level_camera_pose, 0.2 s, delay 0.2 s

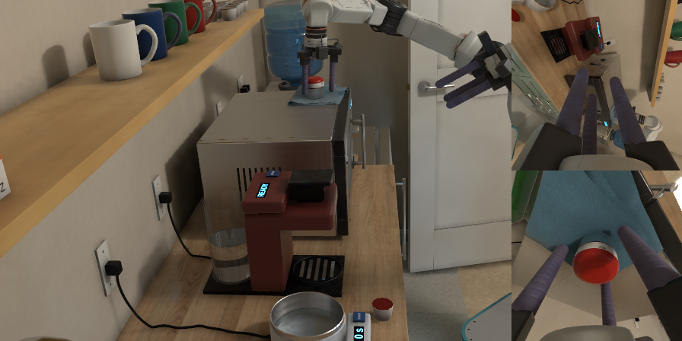R 136 470 1770, -8 100 2, 98 8 -18, 87. L 367 360 1194, -87 47 16, -46 -88 9, 40. Camera 793, -4 38 92, 100 10 0
R534618693492600502598508482087 L592590549413547516454412509040

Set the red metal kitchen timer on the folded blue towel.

R535610692 L592590549413547516454412508040
